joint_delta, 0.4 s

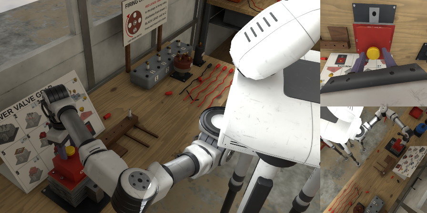R joints -68 105 79 103 73 97 145, 705 124 201, 0 0 -100, 2 100 0, 48. Torso joints 642. Base. Camera 256 667 957, 20 -74 -64, -95 -30 5

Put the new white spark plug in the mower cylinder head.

R507521481488476516471500 B500500500
